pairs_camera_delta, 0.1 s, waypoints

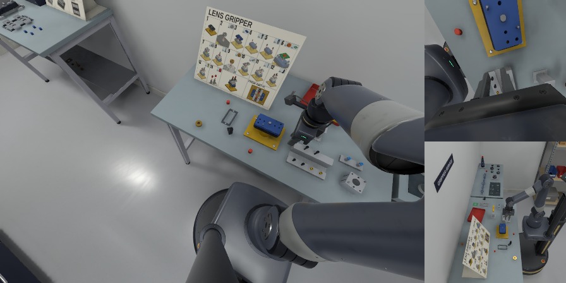R 291 -10 566, 0 44 90, 50 -78 38, 25. Base. Head 30 64. Camera 611, 0 -44 -90

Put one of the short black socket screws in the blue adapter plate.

position x=+32 y=+59 z=+13 rotation rx=-0.2 ry=+0.8 rz=-0.4 | base forward=+0 left=-1 turn_left=+0.0 | head pan=-0.1 tilt=-0.1
